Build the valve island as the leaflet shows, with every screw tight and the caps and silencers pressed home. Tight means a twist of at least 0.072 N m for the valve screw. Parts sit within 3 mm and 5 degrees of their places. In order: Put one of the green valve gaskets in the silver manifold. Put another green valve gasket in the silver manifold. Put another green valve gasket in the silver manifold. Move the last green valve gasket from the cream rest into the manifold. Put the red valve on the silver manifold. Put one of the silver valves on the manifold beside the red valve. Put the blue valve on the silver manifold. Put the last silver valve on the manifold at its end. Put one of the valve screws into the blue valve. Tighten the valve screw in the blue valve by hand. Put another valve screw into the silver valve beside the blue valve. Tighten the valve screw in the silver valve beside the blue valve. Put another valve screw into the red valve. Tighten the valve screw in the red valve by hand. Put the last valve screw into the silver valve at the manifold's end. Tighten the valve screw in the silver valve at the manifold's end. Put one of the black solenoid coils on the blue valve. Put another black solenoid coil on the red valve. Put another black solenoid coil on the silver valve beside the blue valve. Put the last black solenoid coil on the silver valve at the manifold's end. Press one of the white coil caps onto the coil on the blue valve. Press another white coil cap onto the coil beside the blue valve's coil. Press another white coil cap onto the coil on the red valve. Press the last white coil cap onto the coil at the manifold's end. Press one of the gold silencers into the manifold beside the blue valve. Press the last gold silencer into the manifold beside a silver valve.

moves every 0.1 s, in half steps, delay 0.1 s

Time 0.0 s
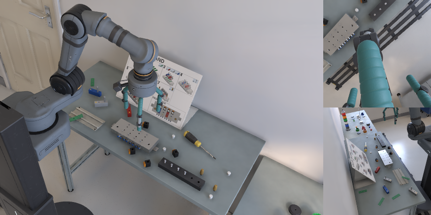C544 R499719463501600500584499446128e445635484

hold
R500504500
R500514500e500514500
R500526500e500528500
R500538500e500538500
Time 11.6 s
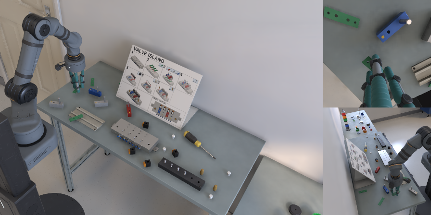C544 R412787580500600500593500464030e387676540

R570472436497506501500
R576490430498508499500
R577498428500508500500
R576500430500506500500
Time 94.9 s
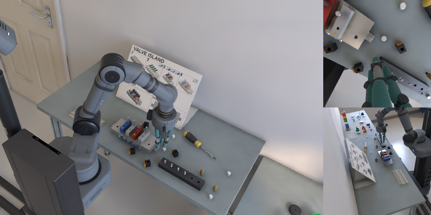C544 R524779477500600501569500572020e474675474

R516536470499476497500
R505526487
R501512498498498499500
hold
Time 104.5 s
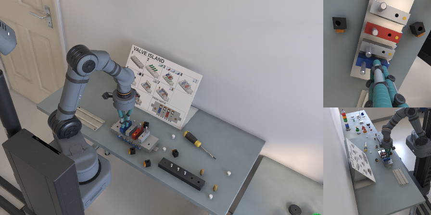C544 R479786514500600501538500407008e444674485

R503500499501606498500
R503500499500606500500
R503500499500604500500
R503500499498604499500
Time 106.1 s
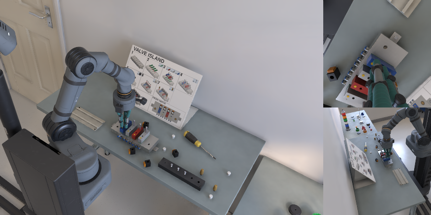C544 R479786513500600500428500569013e443676484

R499502502500402500500
R498500499500390500500
R500500500500388500500
R500500500500390500500
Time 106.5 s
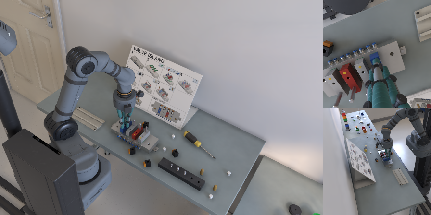C544 R479786514500600500400500509014e443675484

R500500500500390500500e496502498
R500500500500390500500
R498500499500390500500
R502500501500388500500
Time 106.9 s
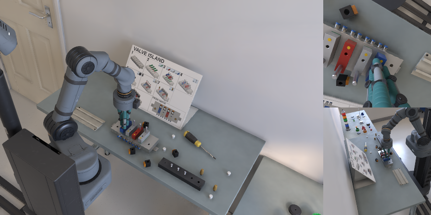C544 R479786513501600500433500425014e443675484

R502500501500388500500
R500500500500390500500
R498500499499390502500
R500500500499390502500
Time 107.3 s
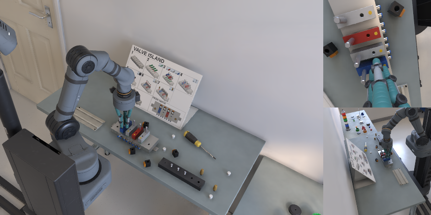C544 R479786514501600500501500400014e443674484

R500500500500390500500
R500500500500390500500e498502499
R500500500499390502500
R500500500499388502500
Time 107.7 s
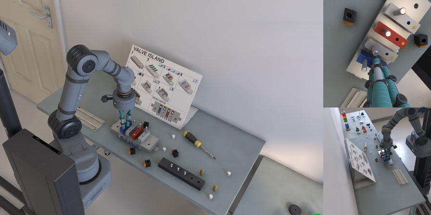C544 R479786514501600500574499433014e444674485

R502500501500390500500
R500500500500390500500
R498500499500388500500
R500500500500388500500
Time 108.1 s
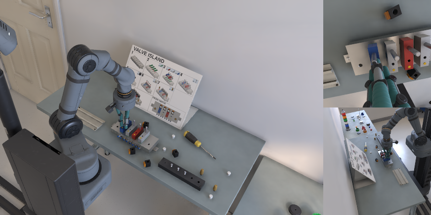C544 R479786514501600500600499510014e444674485

R500502500500390500500
R500500500500390500500
R500500500500390500500e500502500
R500500500500390500500
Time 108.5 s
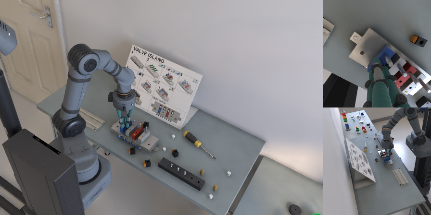C544 R479786514501600501559499581014e445673485

R500500500500394500500
R502500501498412499500
R500500500498436499500
R498500499500466500500
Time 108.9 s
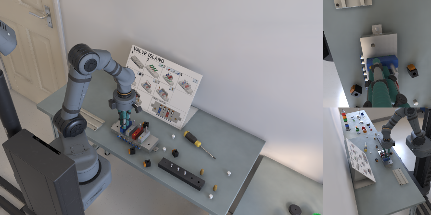C544 R479786514501600500481500598014e446672485

hold
hold
hold
R500500500500524500486
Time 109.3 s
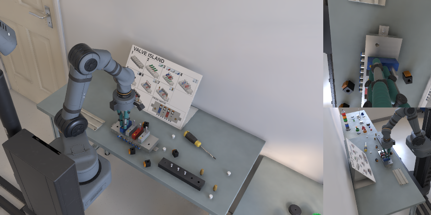C544 R479786514501600501472500596014e446672485

R500500500500550500500
R500500500500578500500
R503500499500600500500
R503500499500608500500
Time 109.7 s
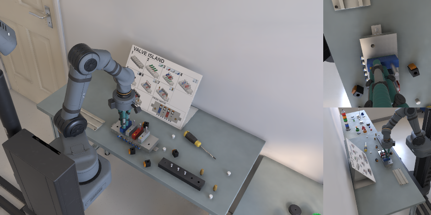C544 R479786514501600500507500600009e445673485

R503500499500610500500
R503500499500612500500
R503500499500610500500
R503500499500610500500
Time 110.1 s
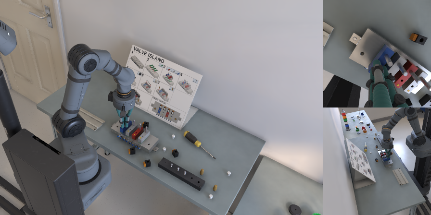C544 R479786514500600500578500563008e445673485

R503498499500610500500
R503498499500612500500
R503498499500612500500e493506497
R503498499501610498500
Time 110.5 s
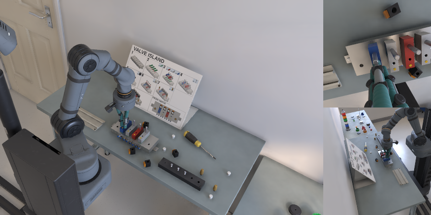C544 R479786514500600500599500485008e445673485

R503498499499610497500
R503498499498610499500
R503498499500610500500
R503498499501612498500
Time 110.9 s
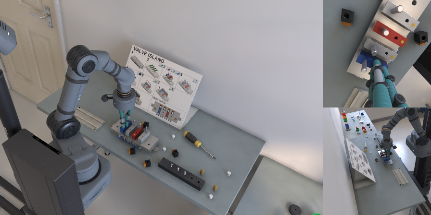C544 R479786514500600500546500411008e444675485

R503498499501612498500
R503498499500610500500
R503498499500610500500
R503498499498610499500
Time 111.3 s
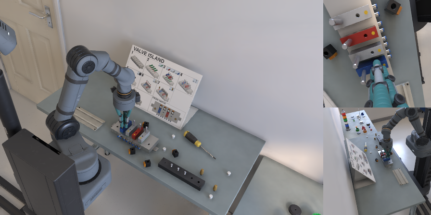C544 R479786514500600501475501403008e444675484

R503498499498610499500
R503498499501610498500
R503498499501612498500e493508497
R503498499500610500500
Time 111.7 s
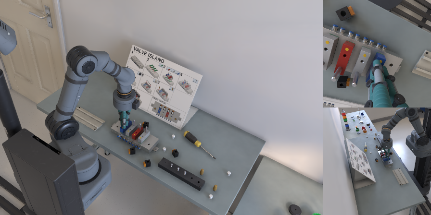C544 R479786514500600501411500453008e443675484

R503498499498610499500
R503498499498612499500
R503498499500606500500
R503498499500588500500
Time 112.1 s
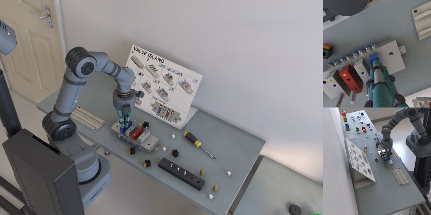C544 R479786514500600500406500535008e443676484

R503498499500560500510
R503498499500510500507
R503498499500462500500
R500500500500424500500
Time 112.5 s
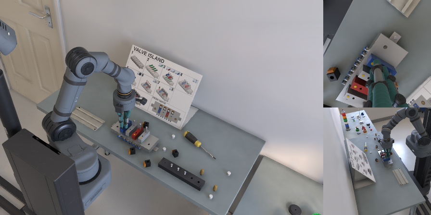C544 R479786513500600501425500566016e443676484

R497500501500400500500
R497500501500392500500
R500500500500390500500
R502500501500388500500e496502498
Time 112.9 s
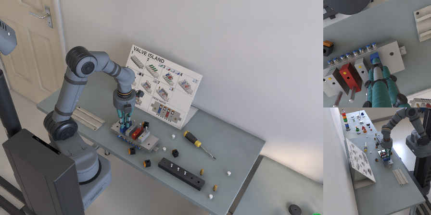C544 R479786514500600500400500510015e443675484

R500500500500390500500
R498500499500390500500
R500500500500390500500
R502500501500390500500
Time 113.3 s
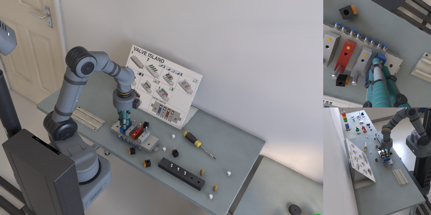C544 R479786514500600500426500433015e443675484

R500500500500388500500
R500502500500388500500
R500500500500390500500
R500500500499390502500
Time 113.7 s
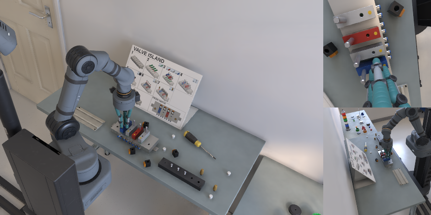C544 R479786514501600500511500401015e443674484

R500500500499390502500
R500500500500390500500e500502500
R500500500500390500500
R498500499500390500500
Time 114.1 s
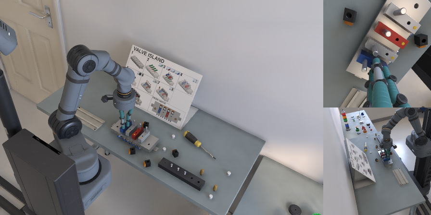C544 R479786514501600500581500441015e444674485

R502500501500388500500
R502500501499388502500
R500500500500390500500
R499500502500390500500
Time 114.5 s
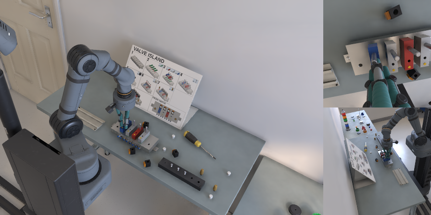C544 R479786514500600501599499511015e445673485

R498500499498390499500
R500500500500390500500e500500500
R500500500500390500500
R500500500500390500500
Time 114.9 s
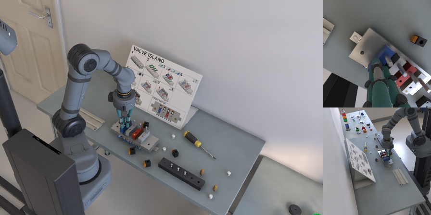C544 R479786514500600501551499586015e445673485

R500500500500392500500
R502500501500412500500
R501500498500438500500
R499500497500468500500
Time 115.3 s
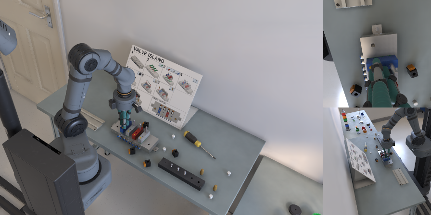C544 R479786514500600501481499598015e446672485

R500500500500490500500
hold
hold
R500500500500524500485
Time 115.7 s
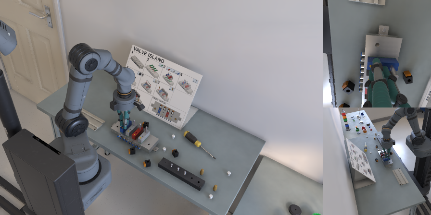C544 R479786514500600501472499596015e446672485

R500500500500550500500
R500500500500578500500
R500500500500598500500
R503500499500608500500
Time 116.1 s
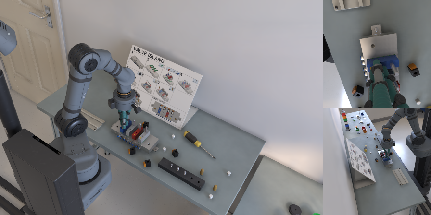C544 R479786514500600501516499599009e446672485

R503500499500612500500e492506499
R503500499500612500500
R503500499500610500500
R503500499500610500500
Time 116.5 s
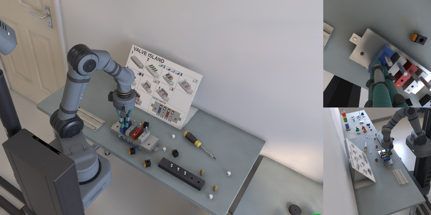C544 R479786514500600501578499563008e445673485

R503498499500610500500
R503498499500610500500
R503498499500612500500
R503498499500610500500
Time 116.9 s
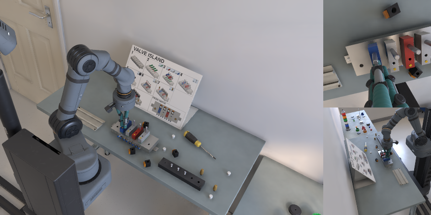C544 R479786514500600501599500485008e444674485

R503498499500610500500
R503498499500610500500
R503498499500610500500
R503498499498612499500e491506496
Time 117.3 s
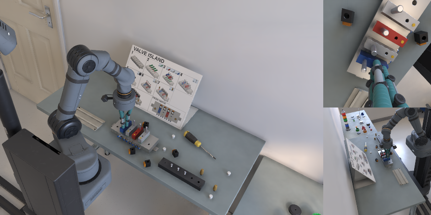C544 R479786514500600501555501417008e444674485

R503498499498612499500
R503498499501610498500
R503498499501610498500
R503498499501610498500
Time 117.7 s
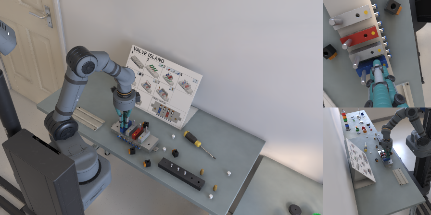C544 R479786514500600501465501406008e443675484

R503498499498610499500
R503498499498610499500
R503498499500610500500
R503498499501612498500
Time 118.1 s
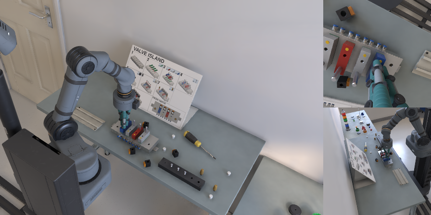C544 R479786514500600500412500453008e443675484

R503498499501612498500
R503498499498610499500
R503498499500606500500
R503498499500588500500
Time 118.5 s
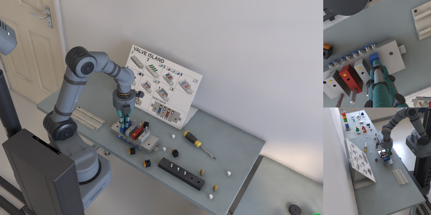C544 R479786514500600501406500534008e443676484

R503498499500560500510
R503498499498510499506
R503498499500462500500
R500500500500424500500e497504501
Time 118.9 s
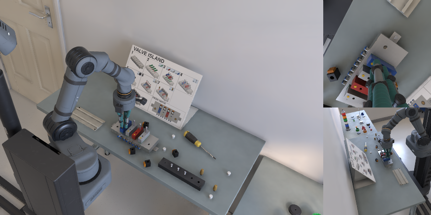C544 R479786514500600500428500570012e443676484

R499500502500402500500
R498500499500392500500
R500500500500388500500
R500500500500388500500
